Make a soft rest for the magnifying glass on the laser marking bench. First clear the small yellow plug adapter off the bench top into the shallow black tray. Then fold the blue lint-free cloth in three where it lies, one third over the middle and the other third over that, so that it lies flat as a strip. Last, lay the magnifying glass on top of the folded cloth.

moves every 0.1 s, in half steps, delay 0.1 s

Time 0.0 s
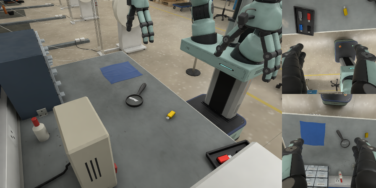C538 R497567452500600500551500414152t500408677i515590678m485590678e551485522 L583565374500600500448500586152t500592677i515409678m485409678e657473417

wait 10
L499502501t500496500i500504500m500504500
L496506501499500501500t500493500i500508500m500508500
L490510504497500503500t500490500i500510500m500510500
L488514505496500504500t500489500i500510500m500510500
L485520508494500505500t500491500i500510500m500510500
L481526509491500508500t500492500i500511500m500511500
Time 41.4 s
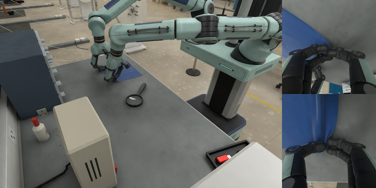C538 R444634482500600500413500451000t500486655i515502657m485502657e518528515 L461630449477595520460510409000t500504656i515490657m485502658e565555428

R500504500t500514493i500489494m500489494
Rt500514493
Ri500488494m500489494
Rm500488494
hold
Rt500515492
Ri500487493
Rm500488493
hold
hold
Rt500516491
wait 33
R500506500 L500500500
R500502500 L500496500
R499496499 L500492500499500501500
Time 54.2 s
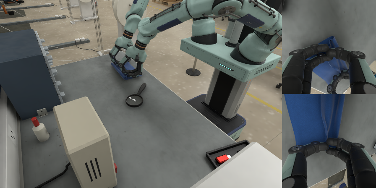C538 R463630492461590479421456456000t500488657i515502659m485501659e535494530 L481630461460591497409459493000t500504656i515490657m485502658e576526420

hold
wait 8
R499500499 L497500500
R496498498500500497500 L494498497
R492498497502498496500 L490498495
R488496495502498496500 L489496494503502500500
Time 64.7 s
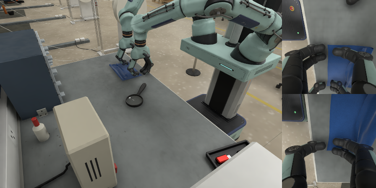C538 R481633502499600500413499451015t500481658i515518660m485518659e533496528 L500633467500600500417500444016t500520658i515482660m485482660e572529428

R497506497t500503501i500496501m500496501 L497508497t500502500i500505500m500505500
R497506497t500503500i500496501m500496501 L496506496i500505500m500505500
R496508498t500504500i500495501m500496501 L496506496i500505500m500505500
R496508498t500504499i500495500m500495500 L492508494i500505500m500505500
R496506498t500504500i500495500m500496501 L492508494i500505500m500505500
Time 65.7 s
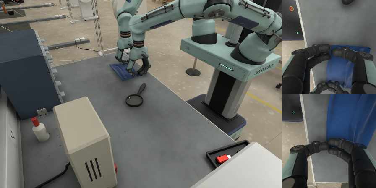C538 R478633501500600500413500451000t500490659i515506660m485508660e532498527 L498633466501600500417501444003t500519657i515495659m485494659e571530428

R501508501t500500499i500499499m500500501 Lt500488496i500506496m500507496
Rt500506496i500494497m500494498 Lt500482492i500511493m500511493
Rt500512491i500489493m500489494 Lt500483491i500512493m500513493
R501506501t500517488i500485491m500486492 Li500512493
Lt500486492m500513493
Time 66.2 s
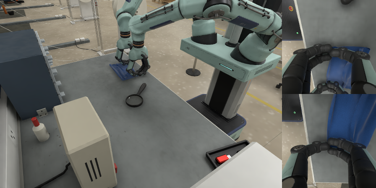C538 R478633501500600500413500451000t500491658i515505659m485506659e532498527 L498633466500600500417500444000t500512656i515498658m485497658e571531428

Li500512493
hold
R500504500 L500504497t500485491i500512493
R500500500 L500500497
R499494499501500499500 L500496497500500497500
R494486497503500494500 L499486499503500494500t500485491m500514492
R492476497505500493500 L496476498505500493500i500513492
R490474495505500490500 L493470495505498490500t500484490
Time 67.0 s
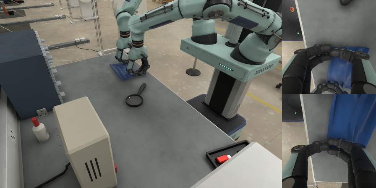C538 R478632500502600501413502452000t500492658i515504659m485506659e532498527 L498632466502600501417502444000t500512657i515499659m485498659e571531428

R492474494506500489500 L493472495505500488500
R492480494506500489500 L493480498505500490500
R494486497505500493500 L496488498505500493500
hold
R500498500 L500498500
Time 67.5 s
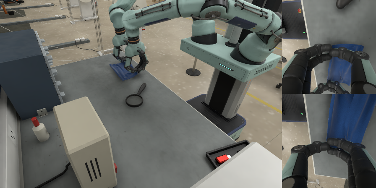C538 R476626499510599506413512452000t500492658i515504659m485506659e531500525 L496626465510599506418511444000t500512657i515499659m485498659e569532431

hold
hold
hold
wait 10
R494496497500500497500 L496496498500500497500
R489494494503500494500 L490492495503500494500
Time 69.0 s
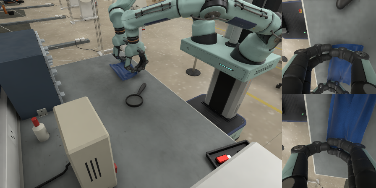C538 R476625499511599506413512452000t500492658i515504659m485506659e531501525 L496625465511599506418513444000t500512657i515499659m485498659e569533432

R482492492505500490500 L481490491505500493500
R475490487506500486500 L474488486506500492500
R470492484508500485500 L470490484506500492500
R467498484508498485500 L467498484509498495500
R467506481509498483500 L468508483508498500500
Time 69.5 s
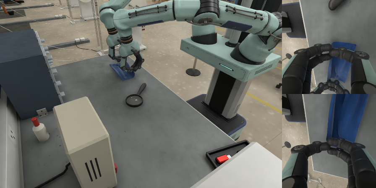C538 R470623496521597511415523453000t500492658i515504659m485506659e526508521 L490623462517598511419520445000t500512657i515499659m485498659e565540437

R468512483509500483500 L470514481507496507500
R472520484509500483500t500517488 L472518484507496510500
R475522487508500485500 L475518487507496510500
R481518491506500489500m500487493 L482516492505498509500
R489512494503500494500 L488510492503498506500
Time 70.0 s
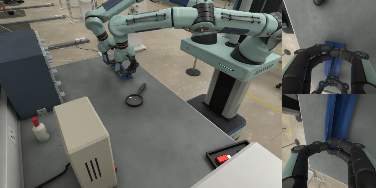C538 R463627492534592519420539455000t500492658i515504659m485506659e517531513 L483627458511598518419519444000t500512657i515499659m485498659e563548438

R494506497
L499500499
hold
L500500500
hold
L500500500
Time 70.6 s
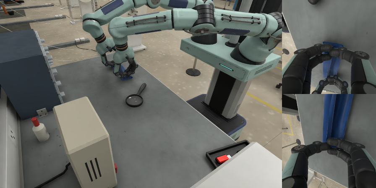C538 R462628491535591520420540455000t500492658i515504659m485506659e515538512 L482628457509598519419518444000t500512657i515499659m485498660e563549437

R499500499 L497500500500500503500
R494502497 L494502497
R493502495 L490502495501500504500
R489502494 L489504494500498506500
R489502494499502501500 L489502494500498506500
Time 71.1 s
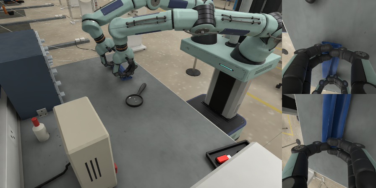C538 R461628491535591520420540455000t500492658i515504659m485506659e515541512 L480628457506598519419516444000t500512657i515499659m485498659e563549437

R492502494 L490500495500500506500
R492500497 L493502498
L496500498
hold
hold
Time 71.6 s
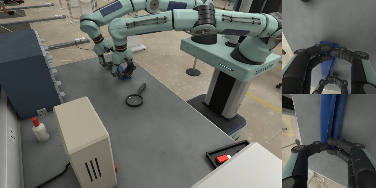C538 R459628490535592519420540456000t500492658i515504659m485506659e514545512 L478629456503598519419514443000t500512657i515499659m485498659e564549436

hold
R496500498495498510500 L496500496496494501500
R492500497491498519500t500513490i500490494m500491494 L492502494490490501500t500487492i500508494m500509493
R492496494487500525500t500500496i500503498m500502498 L493500495489488502500t500498497i500495498m500497498
R492498494487502525500t500489500i500514501m500512501 L493500495486488502500t500508500i500484500m500485500
R490498492487500525500t500485501i500517501m500515501 L492500491486488502500t500511501i500481501m500482501
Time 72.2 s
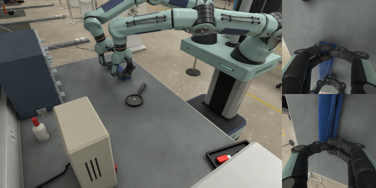C538 R457629489523597513416526453000t500492657i515505658m485507658e518529515 L477629455502599512423509437000t500511656i515497658m485496659e563548438

R489498494486500526500t500485502i500516502m500514502 L490500492487488501500t500512503i500483502m500483502
R486500494486500526500t500493501i500508501m500507501 L489500491487486504500t500506502i500492502m500492501
R486502494486500523500i500502500 L486500491487486506500
R488500492491500517500 L486498488490492507500
R488498492 L484498488495498507500t500499500
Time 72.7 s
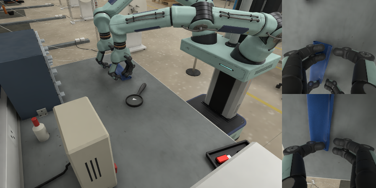C538 R453629487502600501413502451021t500477659i515521660m485521660e522516519 L474629452498600501431499428022t500523659i515479660m485479660e563547442

R488498492 L481498488500500508500
R485500492 L481496488501500507500
R485494492 L483492491501500507500
R489490494 L486488491498500507500
R493490495 L493486493500500506500
